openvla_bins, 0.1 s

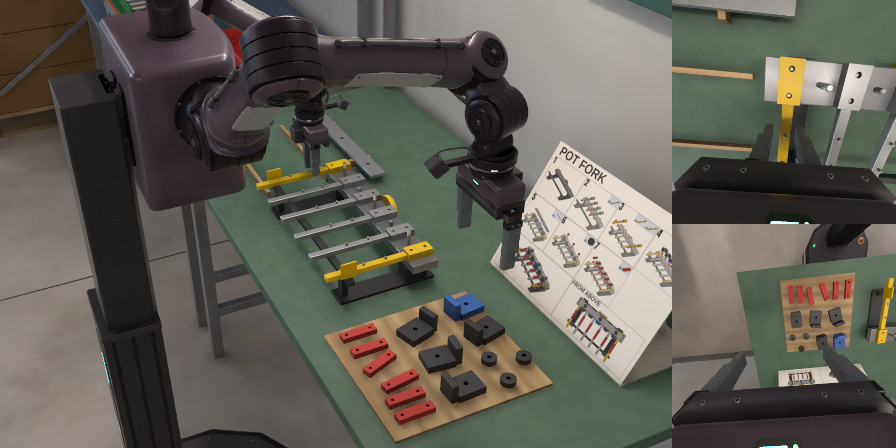R 223 24 1265, 2 84 55, -40 -50 77, 110. L -58 -138 2028, 2 84 55, 41 49 -77, 31. Base. Camera 1084, -3 -84 -55

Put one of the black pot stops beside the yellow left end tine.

128 128 128 128 128 128 255 123 112 129 128 128 128 71 128 128 128
